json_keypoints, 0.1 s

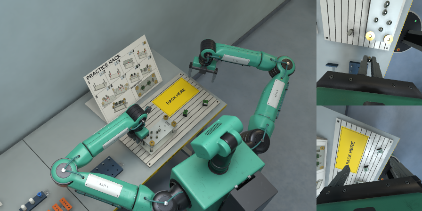R 513 -326 193, 0 0 -100, -76 -65 -1, 110. L 425 133 138, -1 1 -100, -98 -17 1, 11. Base. Camera -268 593 1616, 44 -36 -82, -59 -81 4
{"right": {"points": [512.4, -326.6, 313.4, 562.6, -284.2, 193.9, 463.3, -368.1, 193.0]}, "left": {"points": [425.9, 132.8, 257.5, 409.7, 130.8, 137.6, 439.9, 136.2, 137.4]}, "base": [0.0, 0.0, 0.000]}

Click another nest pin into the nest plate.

{"right": {"points": [512.5, -327.0, 313.3, 562.8, -284.5, 193.8, 463.5, -368.4, 192.9]}, "left": {"points": [433.9, 82.4, 256.8, 423.3, 80.6, 136.8, 443.0, 84.1, 136.7]}, "base": [-0.1, -0.2, -0.001]}
